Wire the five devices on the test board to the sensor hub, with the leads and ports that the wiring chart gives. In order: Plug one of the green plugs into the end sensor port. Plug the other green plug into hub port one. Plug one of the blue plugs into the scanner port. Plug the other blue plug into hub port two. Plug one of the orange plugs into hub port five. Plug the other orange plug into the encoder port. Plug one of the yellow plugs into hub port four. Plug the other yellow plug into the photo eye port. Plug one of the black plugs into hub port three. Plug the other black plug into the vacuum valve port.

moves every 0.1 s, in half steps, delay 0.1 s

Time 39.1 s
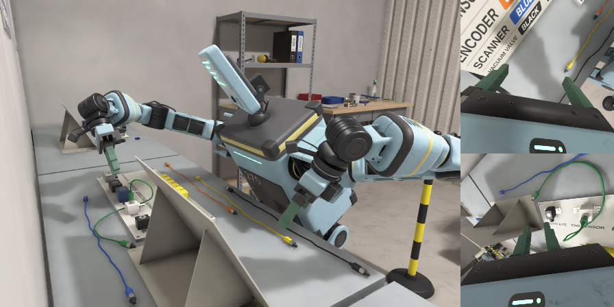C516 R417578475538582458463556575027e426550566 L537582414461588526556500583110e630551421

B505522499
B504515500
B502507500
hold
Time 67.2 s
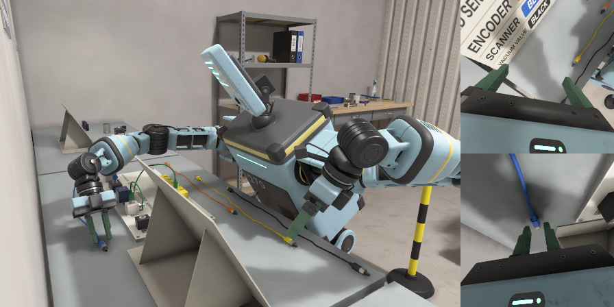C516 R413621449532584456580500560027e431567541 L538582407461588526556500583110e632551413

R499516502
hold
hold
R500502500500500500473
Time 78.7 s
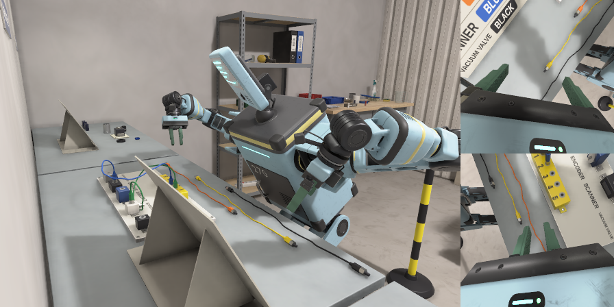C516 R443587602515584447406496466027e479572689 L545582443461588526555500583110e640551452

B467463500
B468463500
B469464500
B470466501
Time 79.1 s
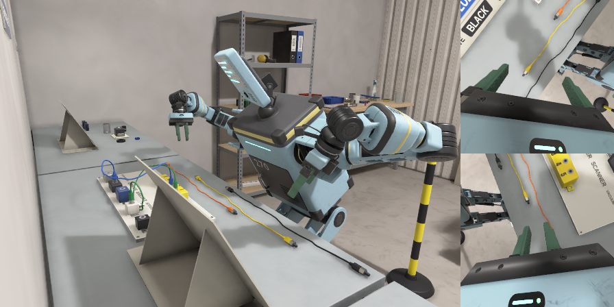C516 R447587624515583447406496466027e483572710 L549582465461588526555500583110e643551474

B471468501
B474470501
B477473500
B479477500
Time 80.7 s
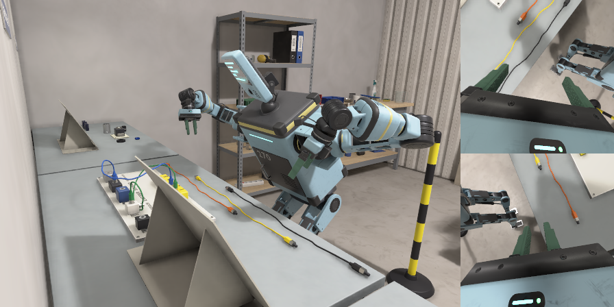C516 R452587654516584447406496465027e487572738 L555582495461588526555500583110e649551502

R490508492511498506500
R477516486524496510500
R465522478533496514500
R459526473538494517500
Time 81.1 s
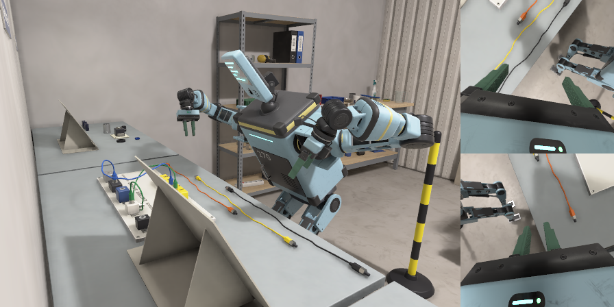C516 R448590651511592461407495462027e478571733 L555582495461588526555500583110e649551502

R459528473542494519500
R456528474543494521500
R456526474543494521500
R457526472544494519500
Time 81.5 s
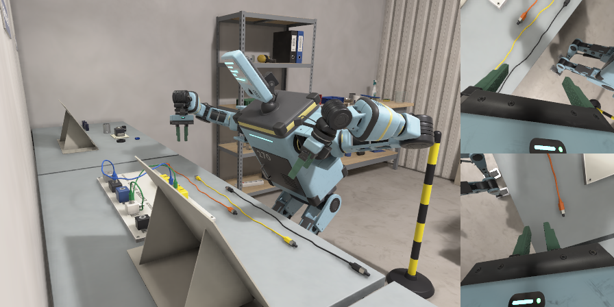C516 R438596646497600493410495456027e460569718 L555582495461588526555500583110e649551502

R457528472544494519500e441488420 Le500500500
R456528474543494521500e451478422 Le500500500
R458528475543494521500e459474422
R460534474542494519500e465466423 Le501496503
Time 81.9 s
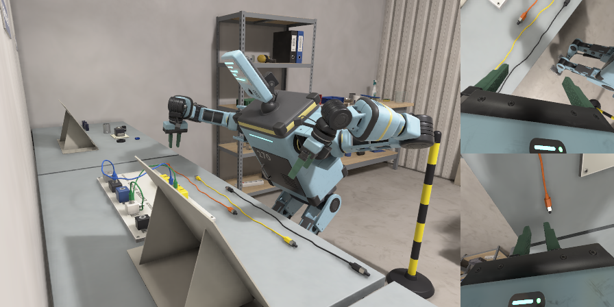C516 R428602640482595526413497451027e449565700 L555582495461588526555500583110e649550502

R465544478537494517500e475468432
R474552485529494514500e483476445
R487552494518496508500e491482465
R496546499509498505500e496490482
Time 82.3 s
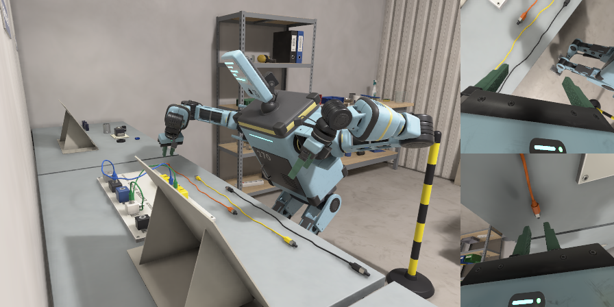C516 R423613636472585545415500447027e444560688 L555582495461588526555500583110e649550502

R500526500e498498493
hold
R502502501
hold
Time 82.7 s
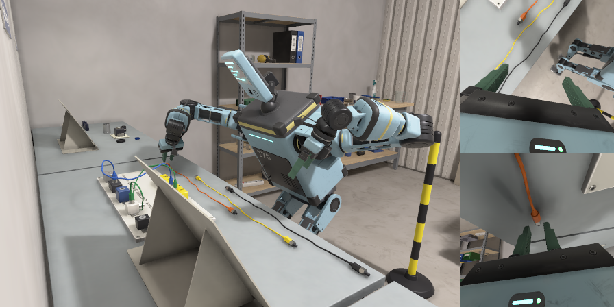C516 R423616636471584546415500447027e444559687 L555582495461588526555500583110e649550502

R500502500
R498510499500502500500
R496520501e499496496
R497524501e500492494
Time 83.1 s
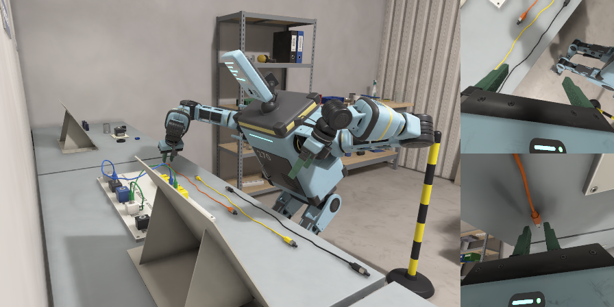C516 R422618637471584547415500448027e444559686 L555582495461588526555500583110e649550502

R498522499e499496496
R501518498e499500497
R500514500
R500508500
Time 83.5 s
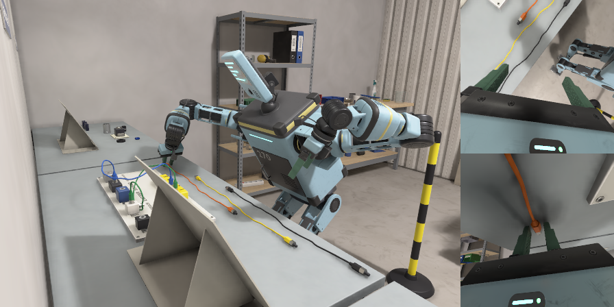C516 R422622636471584546415500447027e444559686 L555582495461588526555500583110e649550502

R500504500
hold
R500504500499500497473
hold
hold
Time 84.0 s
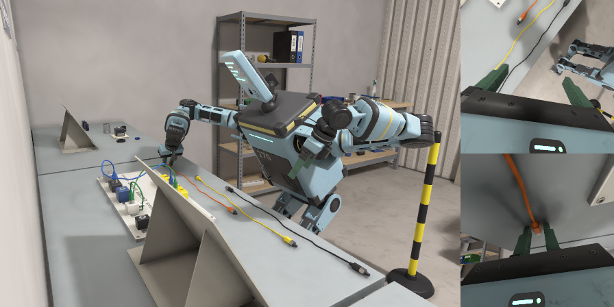C516 R422622636471584546415500448016e444559686 L555582495461588526555500583110e649550502

R501504503500500500500
hold
hold
R502472501e504482506
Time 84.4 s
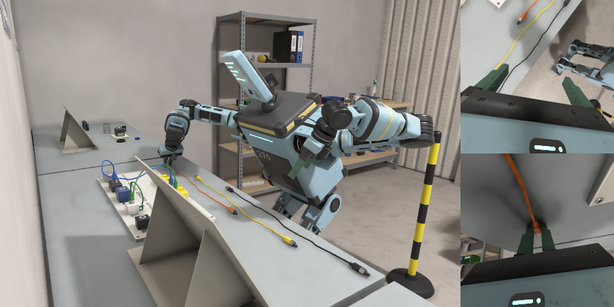C516 R422622636471584546415499448016e444559686 L555582495461588526555500583110e649550502

R503438499496504501500e511456504
R501410490485514506500e518446517
R503396484473524510500
R503394480466528512500
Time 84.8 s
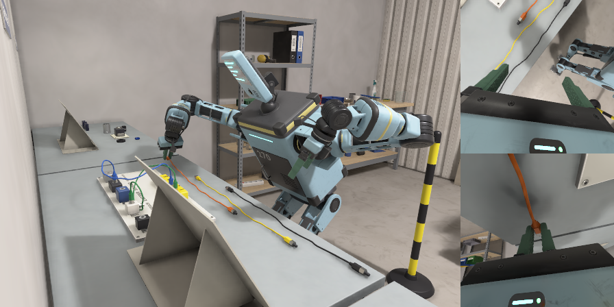C516 R422608635472587541411493454016e447550689 L555582495461588526555500583110e649550502

R501400479466530514500
R501404479466530514500
R501406477464530513500
R501410473464532513500
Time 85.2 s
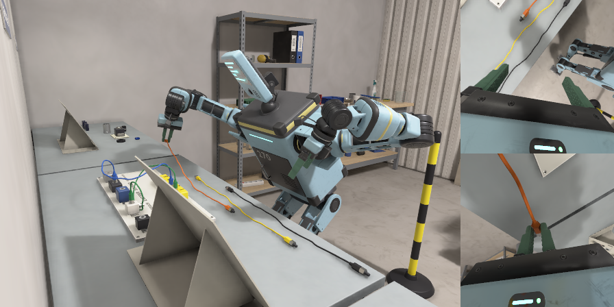C516 R423585630470593523406474480016e451544693 L555582495461588526555500583110e649550502

R501418466466532514500
R504434453466530514500
R505452436466530514500
R506472422463530515500
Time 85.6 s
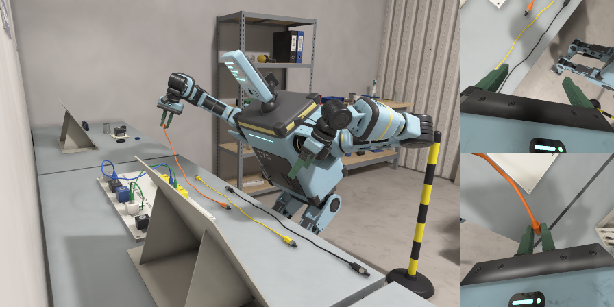C516 R423569621464593506408463511016e452539690 L555582495461588526555500583110e649550502

R505488411463530515500e495482460
R505496405464530513500
R508500403464530513500
R508504403464530513500
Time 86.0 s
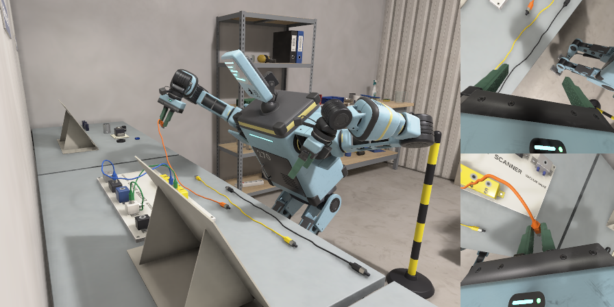C516 R424566601453588490418461543016e450536680 L555582495461588526555500583110e649550502

R507506405463532515500
R507516413463532515500
R505530424466530514500
R502546437466530514500
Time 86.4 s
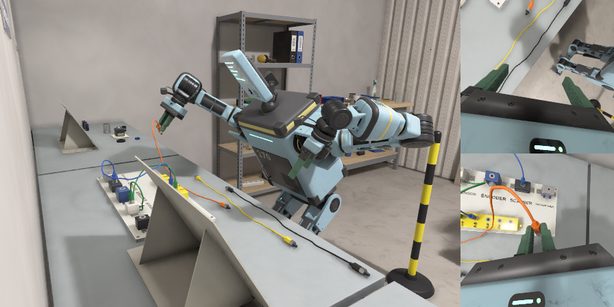C516 R426569581441578480436469570016e448536666 L555582495461588526555500583110e649550502

R503560448463532515500
R504574457463532515500
R501584466466530514500
R500586475468526512500
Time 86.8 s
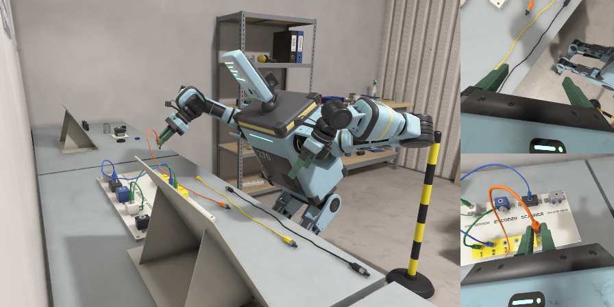C516 R427583570428565476457485589016e445544656 L555582495461588526555500583110e649550502

R501582484473522510500
R503568492483516507500
R501552498490510505500e496526480
R500528500
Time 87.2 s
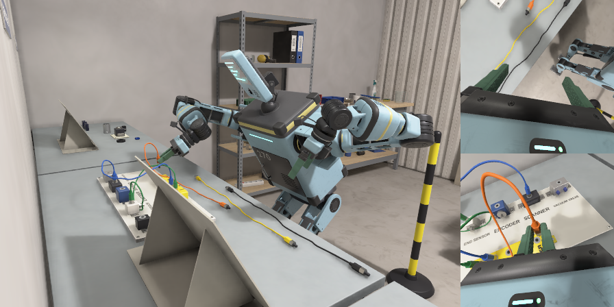C516 R427599567420555476471499596016e443553649 L555582495461588526555500583110e649550502

hold
hold
hold
hold
R503504492
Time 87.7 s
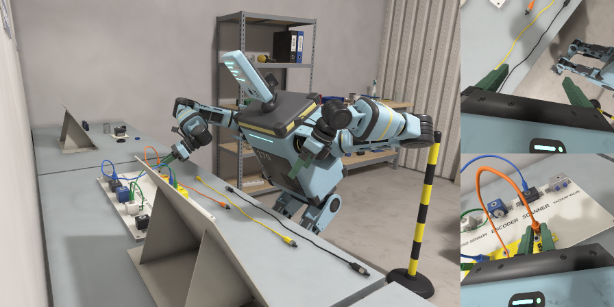C516 R427602567420555477472499596016e443553649 L555582495461588526555500583110e649550502

R505510485497500501500
R505514485
R503512492
R501506498
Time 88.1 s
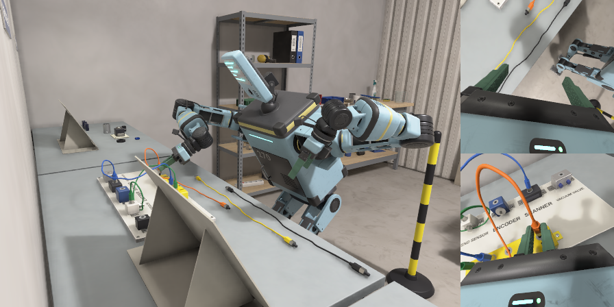C516 R428604564419554476472500596016e443555646 L555582495461588526555500583110e649550502

hold
hold
R500502500
R500504500
R499506502
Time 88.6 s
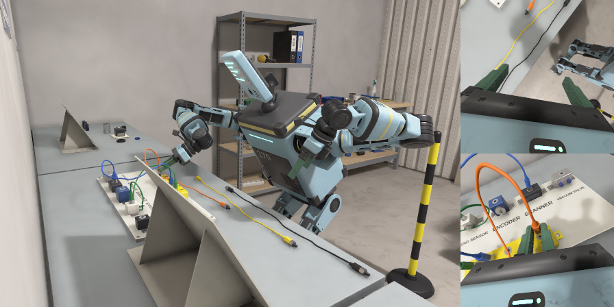C516 R428605564419554476472500596016e443556646 L555582495461588526555500583110e649550502

R500508500
R500510500
R500510500
R500510500
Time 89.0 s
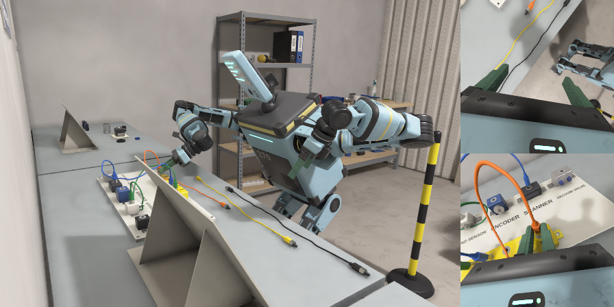C516 R428606564419554476471501596016e443557646 L555582495461588526555500583110e649550502

R500512500
R500514500
R500516500
R500516500
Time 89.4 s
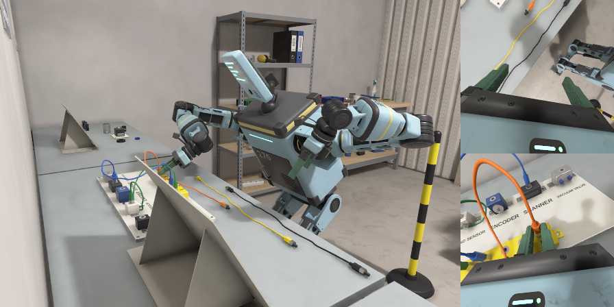C516 R428608564419553476472501596016e443558645 L555582495461588526555500583110e649550502

R500520500
R500522500503500497500
R500522500
hold
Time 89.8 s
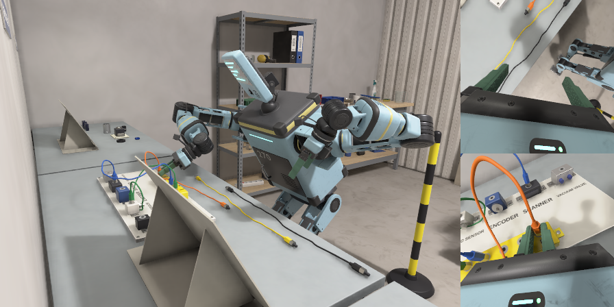C516 R428609564418552476472500596016e443558645 L555582495461588526555500583110e649550502

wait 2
R499510502
R499506502
R499502502
R500498500
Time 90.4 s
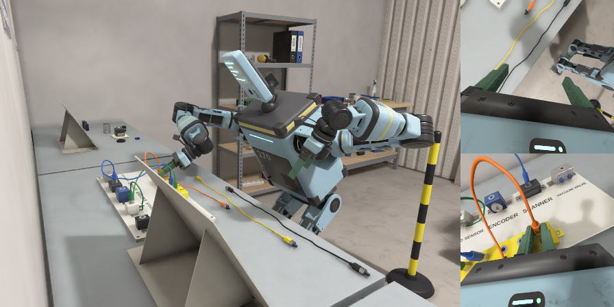C516 R428609564419553476472500596016e443558645 L555582495461588526555500583110e649550502

hold
hold
R499498502500500500510
R499498502500500500508
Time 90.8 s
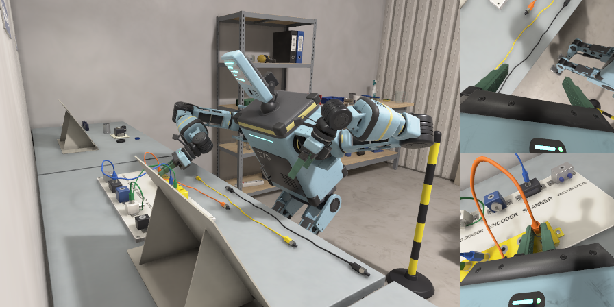C516 R428609564419554476472500596021e443558645 L555582495461588526555500583110e649550502

hold
hold
R514490503
R538474511e506478496
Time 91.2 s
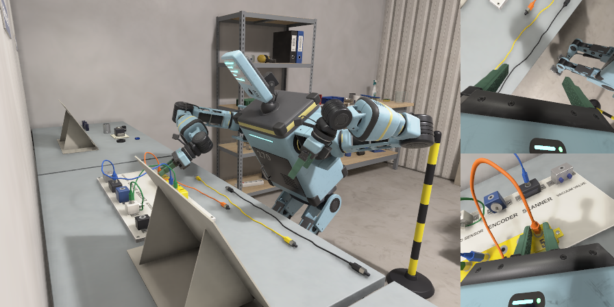C516 R429608565419554476472500596024e443558645 L555582495461588526555500583110e649550502

R566458518e508466494
R585444523e513458487
R592434521499502496500e524438479
R589426512497506490500e536418474
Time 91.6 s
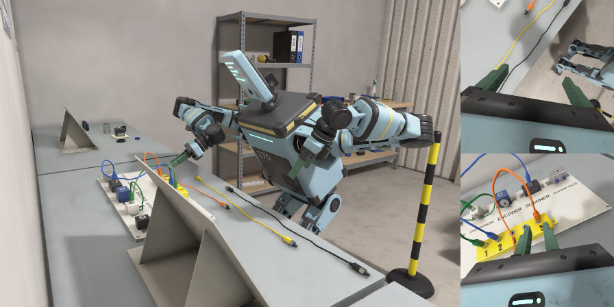C516 R446596569420555476472501596024e446547643 L555582495461588526555500583110e649550502

R568430487494514481503e536434470
R530442457490520469500
R501456435486524459500
R492468425487526457500
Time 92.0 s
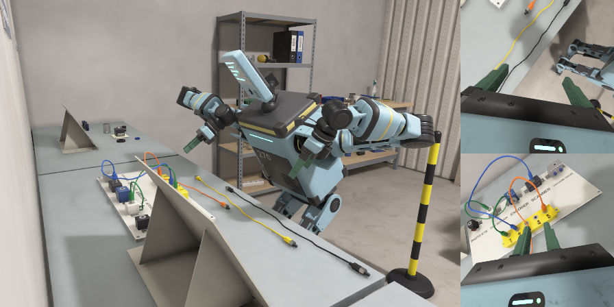C516 R454583561430569482487513598027e451540636 L555582495461588526555500583110e649550502

R501476422486524459500
R517484421484524461500
R529490423484524461500
R539496423486524461500
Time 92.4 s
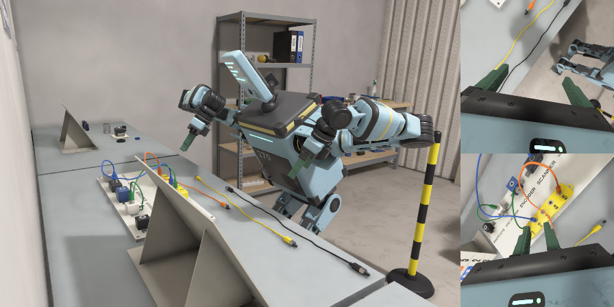C516 R457579544451586485512524596027e456543623 L555582495461588526555500583110e649550502

R548500421486524461500
R553500419486524461500
R554504423484526461500
R553510432484526461500
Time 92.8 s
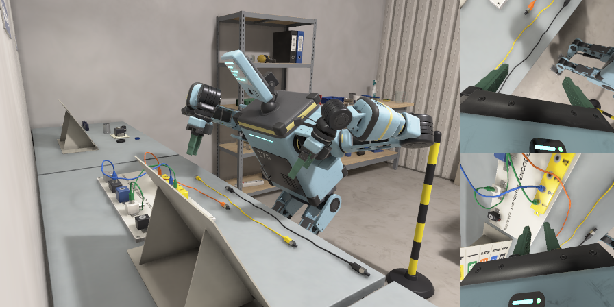C516 R468579527476595482538526589027e465547609 L555582495461588526555500583110e649550502

R553520444486524461500
R553530457486524461500
R555544470484526461500
R556556485484526461500
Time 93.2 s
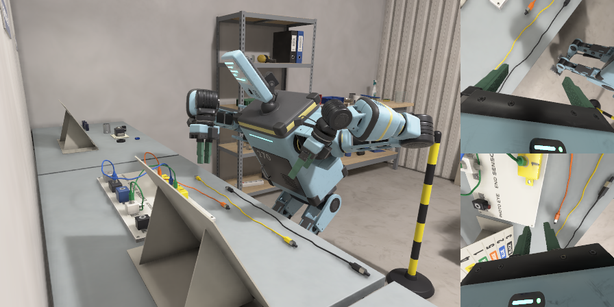C516 R480586516501596473561521576027e467555604 L555582495461588526555500583110e649550502

R556566496486524461500
R555572500486524461500
R549574500487522464500
R536576500490520469500
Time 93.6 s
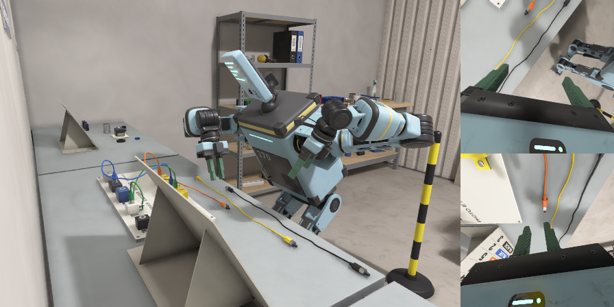C516 R492602516522589461578508562027e459572609 L555582495461588526555500583110e649550502

R523572501491514476500
R510560501495508484500
R502540501497504490500
R498518499499502497500
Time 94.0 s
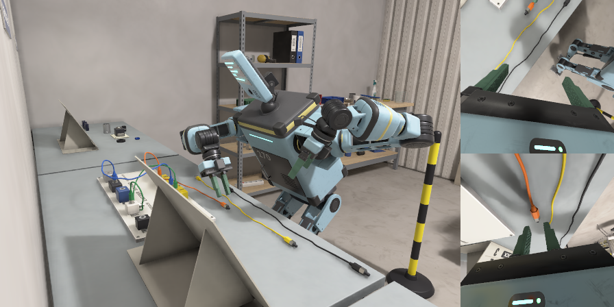C516 R495615516531584455583499556027e456584613 L555582495461588526555500583110e649550502

hold
hold
hold
R502512501
R504524499500502500500
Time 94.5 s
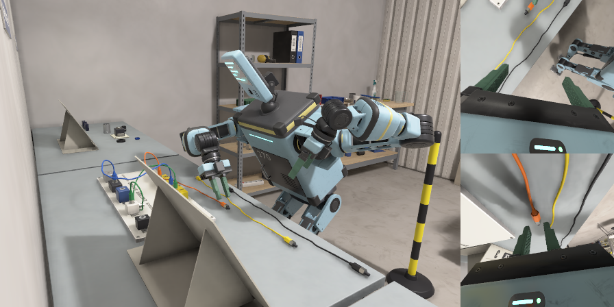C516 R495615516530584455583500555027e457585613 L555582495461588526555500583110e649550502

R504528499
R502524501
R500520500
R500516500
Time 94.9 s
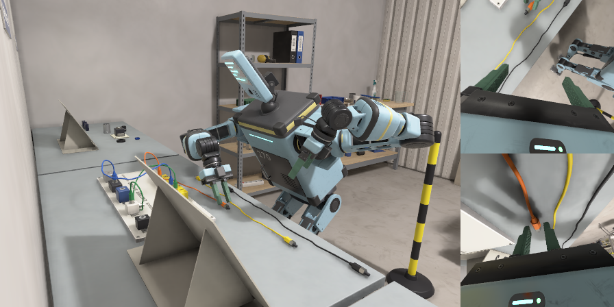C516 R496621516530584454584500555027e457588614 L555582495461588526555500583110e649550502

R500510500
hold
hold
R500502500502500501473
